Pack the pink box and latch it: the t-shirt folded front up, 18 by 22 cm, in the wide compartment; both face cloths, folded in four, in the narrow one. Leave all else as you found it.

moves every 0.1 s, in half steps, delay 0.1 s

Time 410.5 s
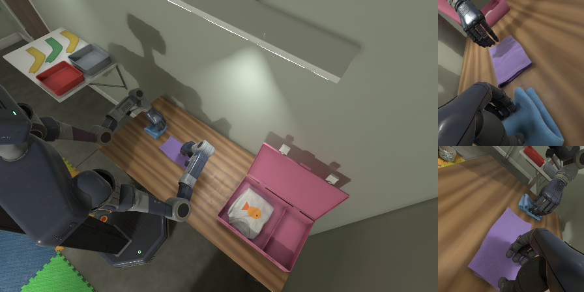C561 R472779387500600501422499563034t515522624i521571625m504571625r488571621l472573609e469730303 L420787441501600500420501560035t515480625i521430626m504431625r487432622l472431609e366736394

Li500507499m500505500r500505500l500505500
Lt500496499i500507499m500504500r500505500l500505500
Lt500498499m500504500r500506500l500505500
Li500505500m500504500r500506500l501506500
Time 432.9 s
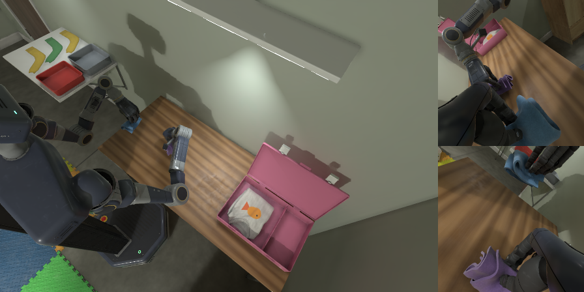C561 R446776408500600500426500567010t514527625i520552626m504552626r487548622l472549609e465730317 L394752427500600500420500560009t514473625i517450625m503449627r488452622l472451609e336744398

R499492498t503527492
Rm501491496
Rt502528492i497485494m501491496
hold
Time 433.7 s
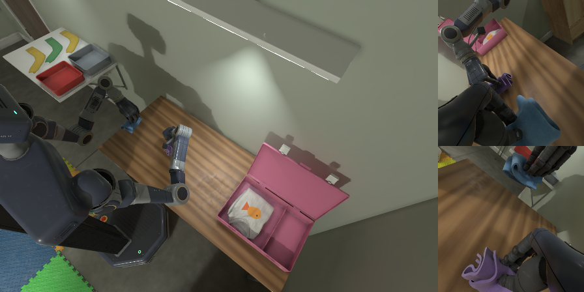C561 R446775408500600500426500567008t514527626i522550626m504551627r487547622l472549609e466730317 L394752427500600500420500560009t514473625i517450625m503449627r488452622l472451609e336744398

Ri499486494m500490495
hold
hold
Rt503530490
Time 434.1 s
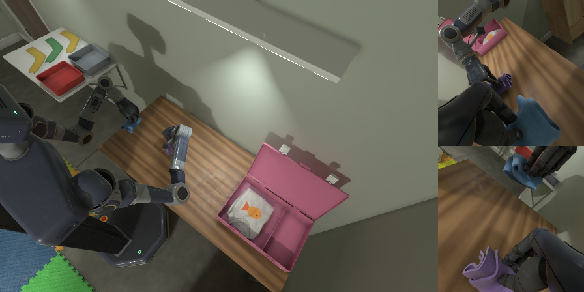C561 R446775408500600500425500566008t514527626i523551626m503551627r487547622l472549609e466730317 L394752427500600500420500560009t514473625i517450625m503449627r488452622l472451609e336744398

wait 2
R499494496
R502486495
R505476492500498500500
R507468489
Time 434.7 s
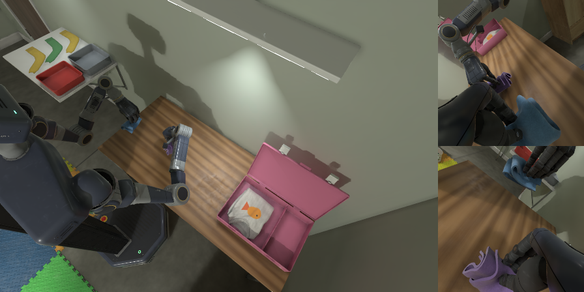C561 R447773408500600500425500566008t514527626i523551626m503551627r487547622l472549609e466729317 L394752427500600500420500560009t514473625i517450625m503449627r488452622l472451609e336744398

R510458486500496500500
R516452479500494500500e521480492
R523454475500494500500
R526458473500494500500
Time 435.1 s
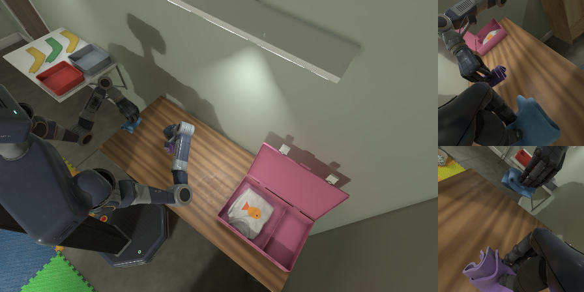C561 R449764404500600500423500564008t514527626i523551626m503551627r487547622l472549609e469727315 L394752427500600500420500560009t514473625i517450625m503449627r488452622l472451609e336744398

R531464469500496500500
R535470466500496500500
R538474463500496500500
R538476463498496501500
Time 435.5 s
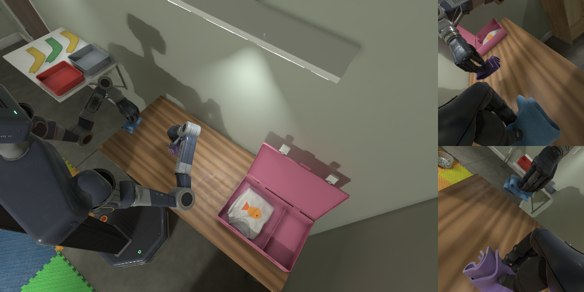C561 R456757399500600501421500562008t515527626i523551626m503551627r487547622l472549609e472724311 L394752427500600500420500560009t514473625i517450625m503449627r488452622l472451609e336744398

R539480462498496501500e513486478
R539484462500496500500
R540490464500496500500
R539492467500496500500
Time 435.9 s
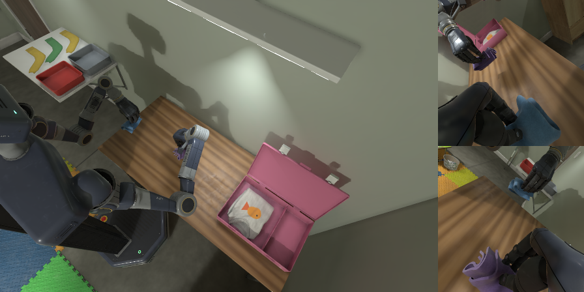C561 R466753390500600501419499559008t515527626i523551626m503551627r487547622l472549609e475722306 L394752427500600500420500560009t514473625i517450625m503449627r488452622l472451609e336743398

R532494471
R523496477499498498500
R513498484
R507498491
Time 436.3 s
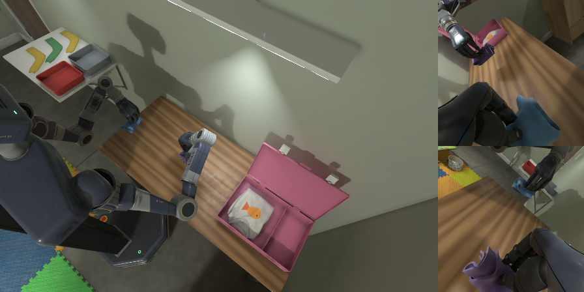C561 R473752384500600501418500557008t515527626i523551626m503550627r487547621l472549609e475722302 L394752427500600500420500560009t514473625i517450625m503449627r488452622l472451609e336744398

hold
hold
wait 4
B500498500
B500493500
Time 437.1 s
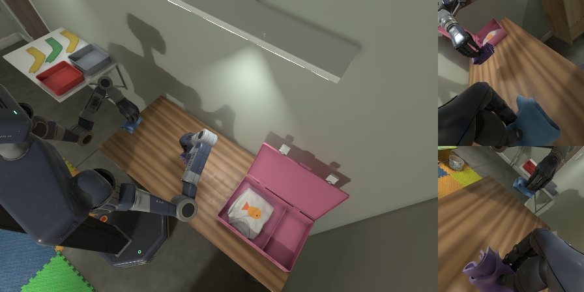C561 R473752384500600500418500557008t515527626i523551626m503550627r487547621l472549609e475722302 L394752427500600500420500560009t514473625i517450625m503449627r488452622l472451609e336743398

B500486500
B500479500
R504500494 B500472500
B500466500
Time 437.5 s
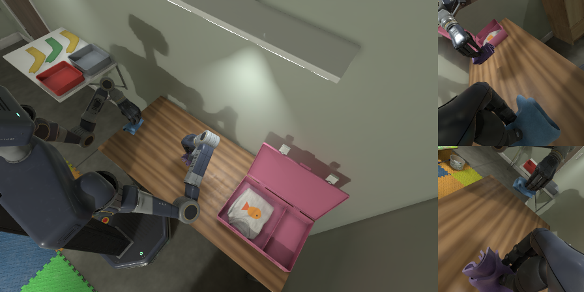C561 R477752381501600500418500557008t515527626i523551626m503550627r487547621l472549609e480722298 L398752424500600499420500560009t514473625i517449625m503449627r488452622l472451609e341744395

B500460501
B500455501
B501450500
B501446500
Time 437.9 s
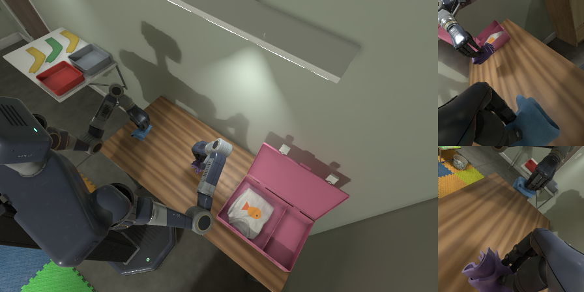C561 R491752370500600500418500557008t515527626i523551626m503550627r487547621l472549609e494722288 L412752414500600500420500560009t514473625i517450625m503449627r488452622l472451609e354744384

B500442501
B500438501
B500435500
B500434500
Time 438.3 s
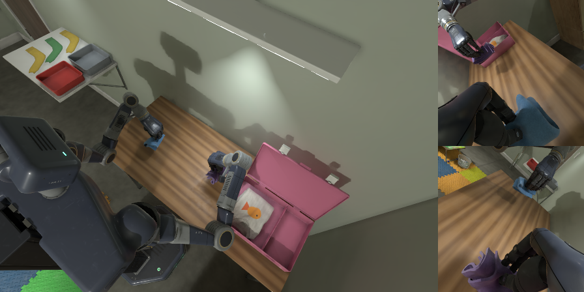C561 R512752356500600500418500557008t515527626i523551626m503550627r487547621l472549609e514722273 L432752399500600500420500560009t514473625i517450625m503449627r488452622l472451609e375744369

B500432501
B500431501
B500431500
B500431500
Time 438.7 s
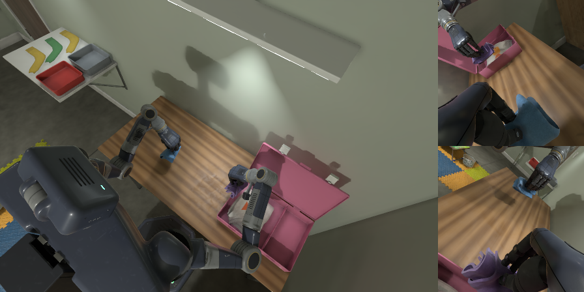C561 R533752340500600500418500557008t515527626i523551626m503550627r487547621l472549609e538722256 L453752383500600500420500560009t514473625i517450625m503449627r488452622l472451609e399744351

B501432501
B501434501
B500437500
B500440500
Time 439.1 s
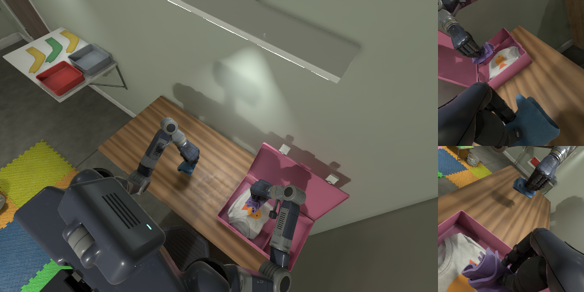C561 R560752320500600500418500557008t515527626i523551626m503550627r487547621l472549609e563722238 L480752363500600500420500559009t514473625i517450625m503449627r488452622l472451609e423743334

B500444501
B500448501
B500452500
B501457500
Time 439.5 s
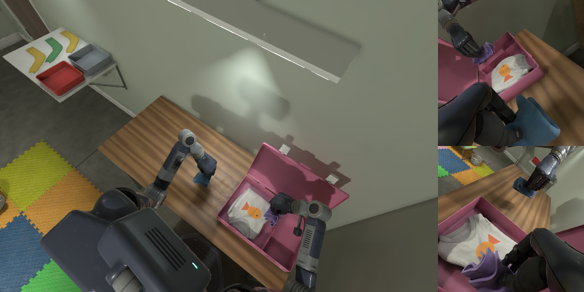C561 R580752305500600500418500557008t515527626i523551626m503550627r487547621l472549609e583722224 L500752348500600500419500559009t514473625i517450625m503449627r488452622l472451609e443743319

B500463500
B500469500
B500476500
B500482501
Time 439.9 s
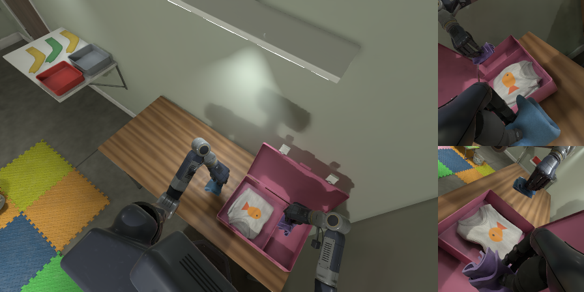C561 R594752295500600500418500557008t515527626i523551626m503550627r487547621l472549609e596722214 L514752338500600500419500559009t514473625i517450625m503449627r488452622l472451609e457744309

B500488500
hold
hold
hold
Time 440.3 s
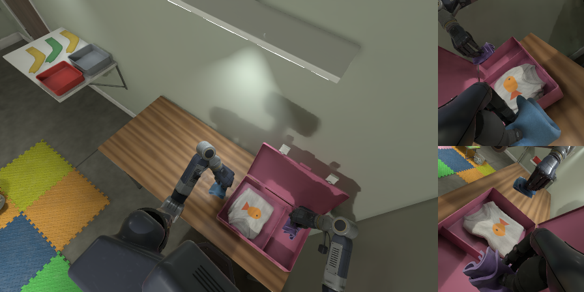C561 R599752292500600500418500557008t515527626i523551626m503550627r487547621l472549609e601722211 L519752335500600500419500559009t514473625i517450625m503449627r488452622l472451609e461743306

hold
hold
hold
hold
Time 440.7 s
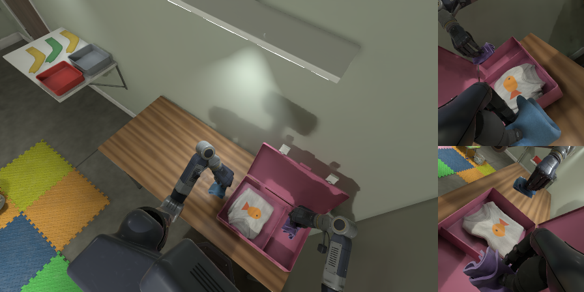C561 R598752293500600500418500557008t515527626i523551626m503550627r487547621l472549609e601722211 L518752336500600500419500559009t514473625i517450625m503449627r488452622l472451609e461743306

hold
R500500500
R502502499
R506508500502500499500
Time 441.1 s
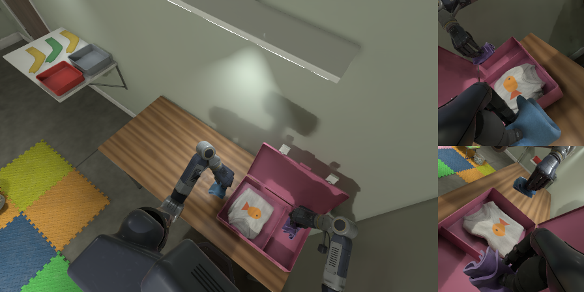C561 R598752293500600500418500557008t515527626i523551626m503550627r487547621l472549609e601721211 L518752335500600500419500559009t514473625i517450625m503449627r488452622l472451609e461743306

R513512500503502497500
R517518500503504497500
R517524500503502497500
R517528500505502496500
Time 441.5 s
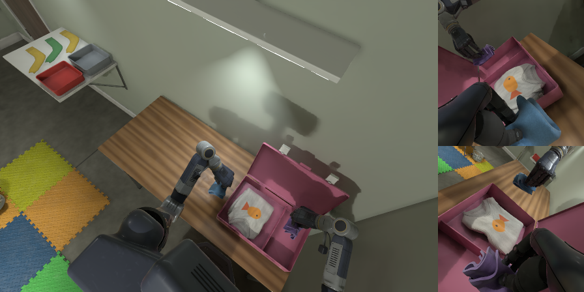C561 R601755293502600502419500558008t515527626i523551626m503550627r487547621l472549609e600722210 L518752335500600500419500559009t514473625i517450625m503449627r488452622l472451609e461743306

R515530501505504496500
R513532502505502496500
R511532502505502496500
R510534503
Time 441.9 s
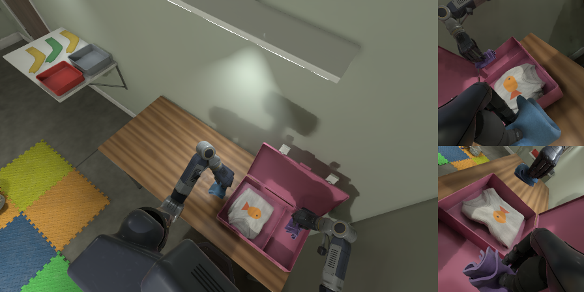C561 R605761293504600505420500559008t515527626i523551626m503550627r487547621l472549609e598725209 L518752335500600500419500559009t514473625i517450625m503449627r488452622l472451609e461743306

R507536502503500497500
R503536503
R503534501503500497500
R501532502e496504501
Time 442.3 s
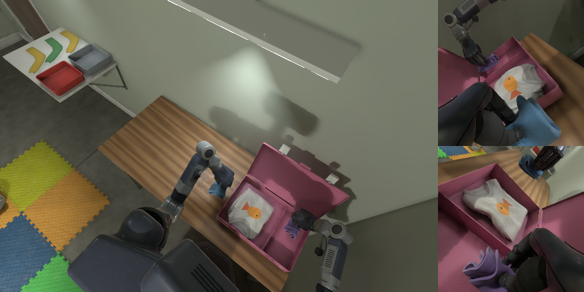C561 R607770294506600507420500560008t515527626i523551626m503551627r487547621l472549609e596727209 L518752335500600500419500559009t514473625i517450625m503449627r488452622l472451609e461744306

R500532500
R499526498
R497522499
R497514499
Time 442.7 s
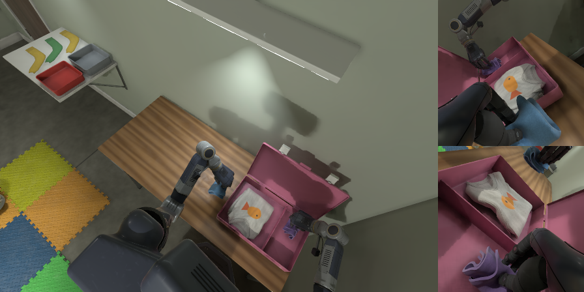C561 R608777295507599508420500560008t515527626i523551626m503551627r487547621l472549609e595729209 L518752335500600500419500559009t514473625i517450625m503449627r488452622l472451609e461743306

R497506499
R499502498
hold
hold
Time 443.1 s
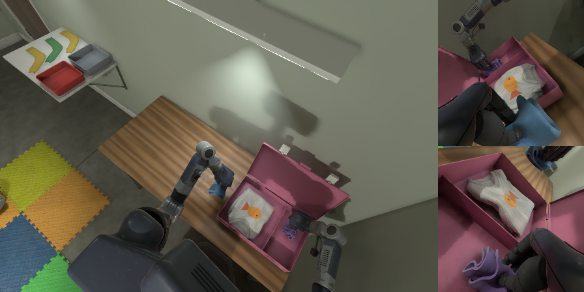C561 R608779295507599508420500560008t515527626i523551626m503551627r487547621l472549609e594729210 L518752335500600500419500559009t514473625i517450625m503449627r488452622l472451609e461743306

hold
R497502497499500503500
R497506497495500504500
R497508497495500504500
R497506497495500504500
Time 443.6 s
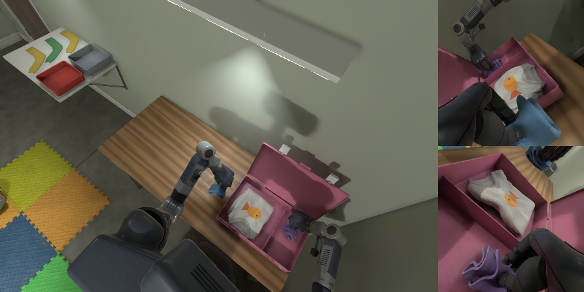C561 R607780294505600507420500560008t515527626i523551626m503551627r487547621l472549609e594729210 L518752335500600500419500559009t514473625i517450625m503449627r488452622l472451609e461743306

hold
hold
hold
Rt502526492i497489495m502494496r500502501l499503501
Rt501512496i498503500m501507499r500509501l497512502
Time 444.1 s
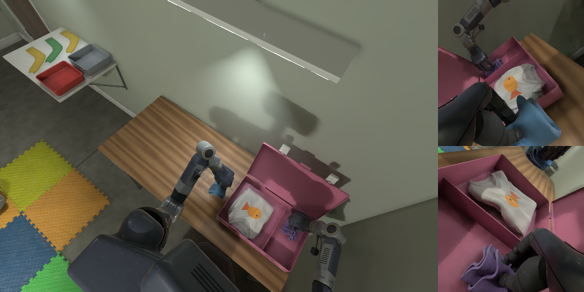C561 R607781294503600504420500560008t515527626i523551626m503551627r487547621l472549609e595729211 L518752335500600500419500559009t514473625i517450625m503449627r488452622l472451609e461743306

Rt500496499i500518501m501517500r498527502l498522501
Rt500489499i499523500m500526501r499526500l500523500
Rt500486499i498521498m501520498r501519499
Rr502508498l501509499
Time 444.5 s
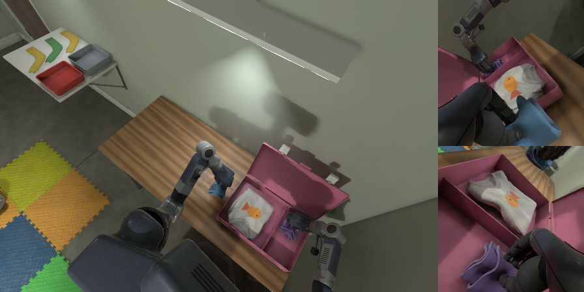C561 R607781294503600504420500560027t515525625i523566627m504567627r486569623l470568611e595729211 L518752335500600500419500559009t514473625i517450625m503449627r488452622l472451609e461743306

Rt500497500i499504499m500502498r501503499l502506499
Ri500499500m500499500
hold
Rt500501500
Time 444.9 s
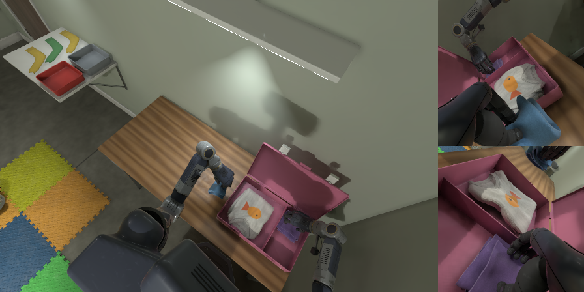C561 R607781294503600504420500560046t515516624i521578625m504577625r487577622l472578609e595729211 L518752335500600500419500559009t514473625i517450625m503449627r488452622l472451609e461743306

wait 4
R497498499
R497496499
R497490499
R499482498
R499474496
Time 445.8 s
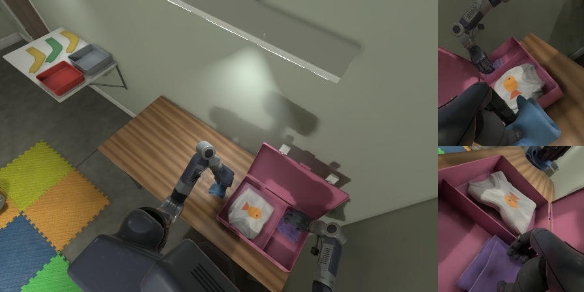C561 R607781294503600504420500560045t515517624i521576625m504577625r487577622l473579609e595729211 L518752335500600500419500559009t514473625i517450625m503449627r488452622l472451609e461743306

R499470496
R499466496
R499462496
R499460496500502500500
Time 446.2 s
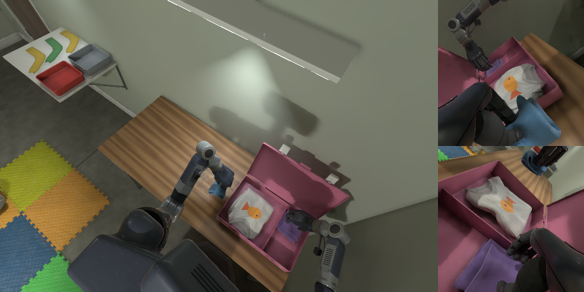C561 R607773294503600505420500560045t515517624i521576625m504577625r487577622l473579609e596728210 L518752335500600500419500559009t514473625i517450625m503449627r488452622l472451609e461743306

R501462496500504500500e513486495
R499462492
R499464492500502500500
R499468492
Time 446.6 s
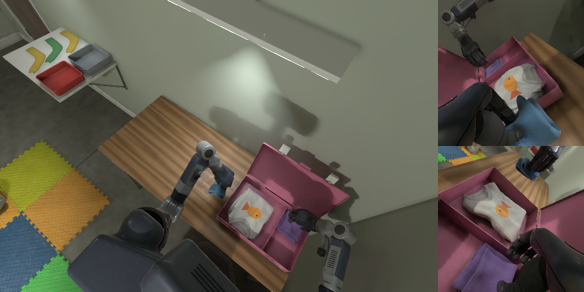C561 R607765292503600504421500561045t515517624i521576625m504577625r487577622l473579609e598725209 L518752335500600500419500559009t514473625i517450625m503449627r488452622l472451609e461744306

R498474494500502500500
R498480494
R499486496
R499492498
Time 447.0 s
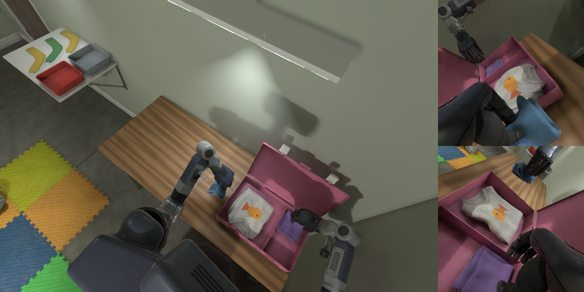C561 R607760291504600505422500562045t515517624i521576625m504577625r487577622l473579609e599724208 L518752335500600500419500559009t514473625i517450625m503449627r488452622l472451609e461744306

hold
hold
hold
R497494499501502502500
R497488499501506502500 L499500498
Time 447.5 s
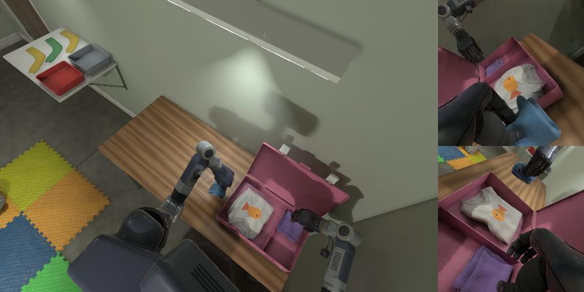C561 R607759291503600504422500563045t515517624i521576625m504577625r487577622l473579609e599724208 L518752335500600500419500559009t514473625i517450625m503449627r488452622l472451609e461744306

R496480501501512504500 L501500496e495498504
R494472502504516505500 L502500493
R492462503505520507500 L505498492e493498505
R491454505505526509500 L512500485
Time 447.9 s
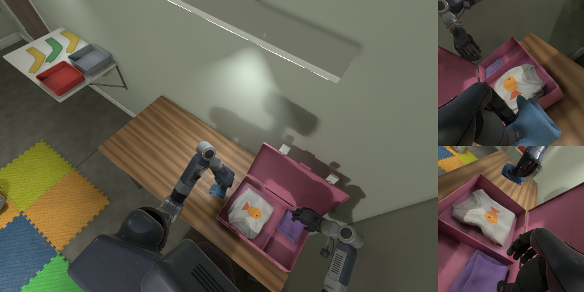C561 R607754292500600506429496570044t515517624i521576625m504577625r487577622l473579609e598725206 L519752335500600500419500559009t514473625i517450625m503449627r488452622l472451609e460743306

R491450505507528508500 L513502483e494500502
R492450503508528510500 L516502479
R495448504508528510500e498500488 L517502477e494498502
R497450503507528508500 L522502473499502498500
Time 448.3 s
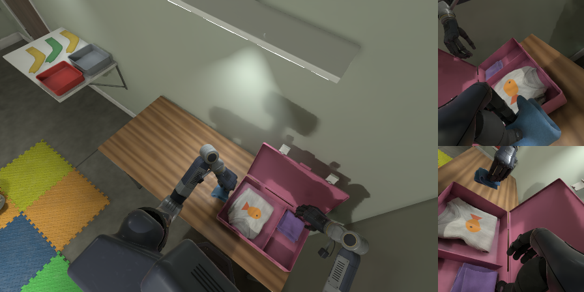C561 R605744294495599512446487583044t515517624i521576625m504577625r487577622l473579609e597726204 L522752331500600500419500559009t514473625i517450625m503449627r488452622l472451609e459744306

R498450501507530508500 L524502472
R498450501509530507500 L527504469
R501448502512528504500 L533504462
R503448503511528502500 L539504456
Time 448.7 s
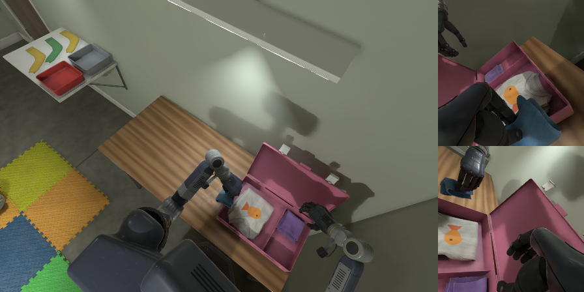C561 R605733295493598520466479592044t515517624i521576625m504577625r487577622l473579609e596727201 L528753325500600499420500560009t514473625i517449625m503449627r488452622l472451609e460744305

R504450505511528500500 L541504455
R502452506511526500500e504496494 L543504455
R502456506511524502500 L544504452
R503460508509524501500 L544504452
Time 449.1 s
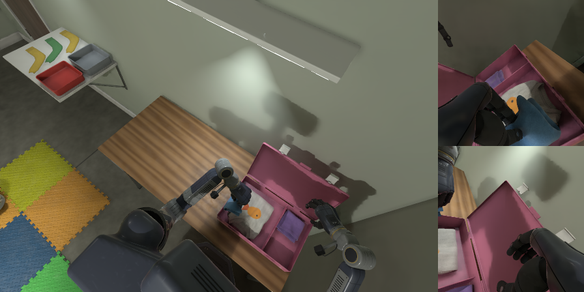C561 R606722296497596529486471595044t515517624i521576625m504577625r487577622l473579609e595727199 L538754315500600499420500560009t514473625i517449625m503449627r488452622l472451609e463745303

R503460508509524501500 L543502455
R502462506511524500500 L543502455
R502464506511524500500 L545504454
R502466506509522501500 L545502454
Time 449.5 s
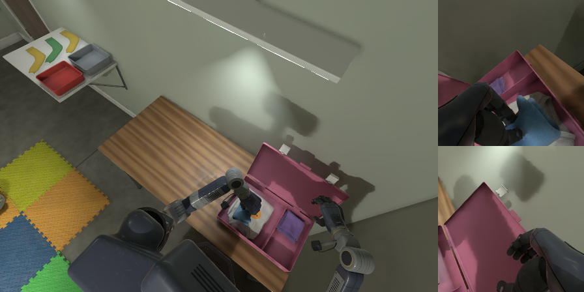C561 R608714298502593536504464593044t515517624i521576625m504577625r487577622l473579609e596727200 L549755304500600499420500560009t514473625i517449625m503449627r488452622l472451609e467744303

R505466507508520499500 L546502456
R505468507508518497500 L546502456
R506468506506516498500 L546502456
R506468506506516498500 L548500455
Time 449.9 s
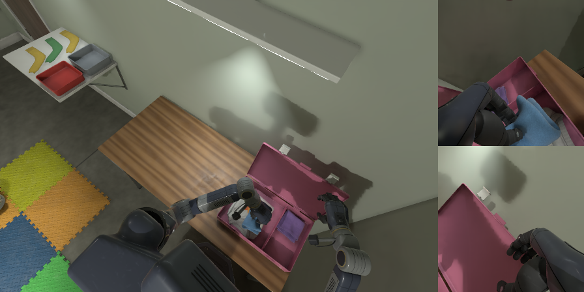C561 R610706300508591540517459589044t515517624i521576625m504577625r487577622l473579609e597726201 L559756295500600499420500560009t514473625i517449625m503449627r488452622l472451609e474743303

R506472506508518497500 L548502455
R506474504508518497500e506490506 L546502456
R506476504508516497500 L546504456
R506478504508516497500 L546504456
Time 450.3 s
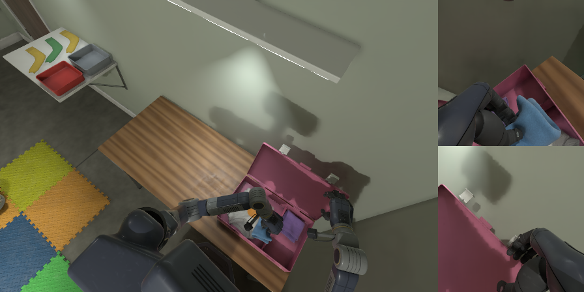C561 R612701301514589543527455585044t515517624i521576625m504577625r487577622l473579609e599724203 L569757286500600499420500560009t514473625i517449625m503449627r488452622l472451609e481740304

R503480503506516498500 L544506458
R503482501506516498500 L545506460
R504486501506512498500 L547512460
R504488501504508499500 L544518458
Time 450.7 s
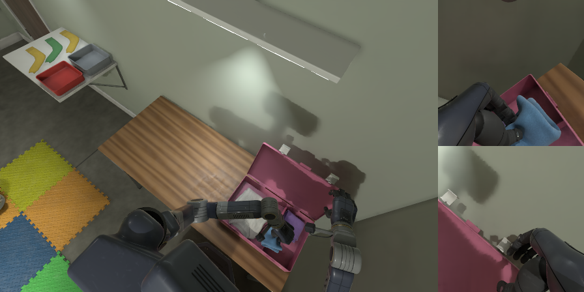C561 R614697302521586546537450578044t515517624i521576625m504577625r487577622l473579609e599723206 L581759276500600499420500560009t514473625i517449625m503449627r488452622l472451609e490736302

R502490499503508497500 L541528462
R500490500503508497500 L535536468
R498494501 L520548480
L505554492
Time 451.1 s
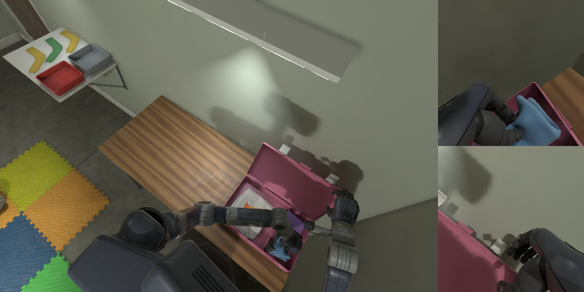C561 R615695302525585546541447574044t515517624i521576625m504577625r487577622l473579609e600723207 L590766268500600499420500560009t514473625i517449625m503449627r488452622l472451609e497733299

L499550498
L497540499
L497526499
L497514499
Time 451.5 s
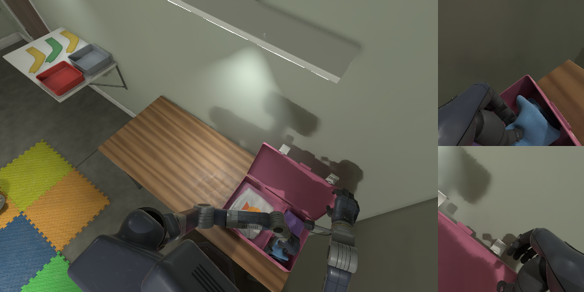C561 R615695302525585546541447575044t515517624i521576625m504577625r487577622l473579609e600723207 L591776267500600499420500560009t514473625i517449625m503449627r488452622l472451609e496735297

L497506499
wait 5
R496498499 L498498501
hold
hold
hold
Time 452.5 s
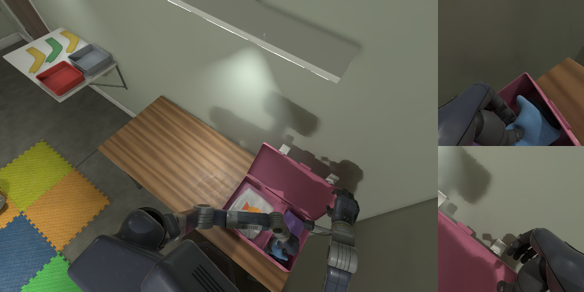C561 R615695302525585546541447575044t515517624i521576625m504577625r487577622l473579609e600723207 L591778267500600499420501560009t514473625i517449625m503449627r488452622l472451609e495736296

L497502499500502500500
L496504499500504500500
L496510499500508500500
L496514499500510500500
L497512497500510500500
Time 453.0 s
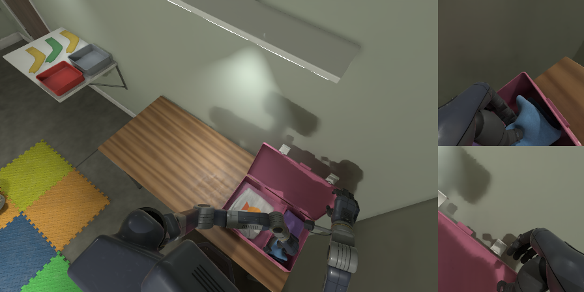C561 R615695302525585546541447575044t515517624i521576625m504577625r487577622l473579609e600723207 L591779267500600499422500563009t514473625i517449625m503449627r488452622l472451609e496735296

L497508499
L497502499
L496498499500502500500
L496498499
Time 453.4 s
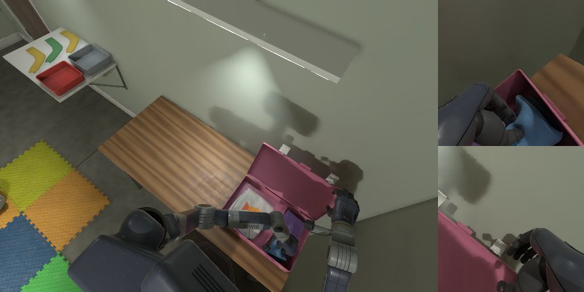C561 R615695302525585546541447575044t515517624i521576625m504577625r487577622l473579609e600723207 L591781267500600499425500566009t515473625i517449625m503449627r488452622l472451609e496735296

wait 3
Lt502473491
Lt502481494i503508497m501501497r499493501l498494501
Lt501497498i503491501m501484501r499483501l498484501
Lt500508499i502479500m501477498r499471501l500473500
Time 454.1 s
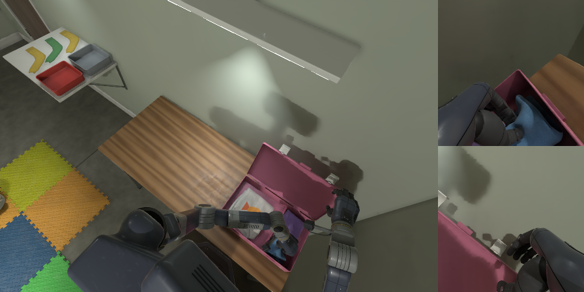C561 R615695302525585546541447575044t515517624i521576625m504577625r487577622l473579609e600723207 L590781267500600499426500567010t515473625i517449626m503448627r487451622l472450610e497735296

Lt499511499i502478499m501478499r500481500
Lt499512500i502479497m501486498r501491499
Lt500506500i501490499m500495499r501496499l502494499
Lt500501500i500498500
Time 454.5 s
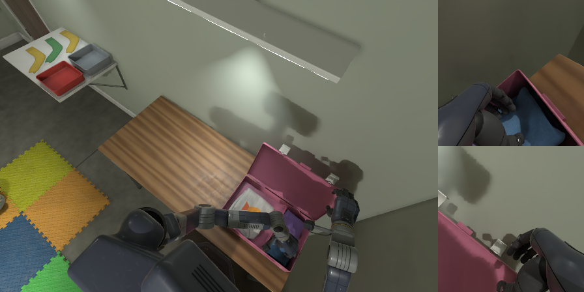C561 R615695302525585546541447575044t515517624i521576625m504577625r487577622l473579609e600723207 L590781267500600499426500567042t515482624i521426625m504424626r487427622l471424610e496735296

Lm500501500
hold
hold
hold
hold
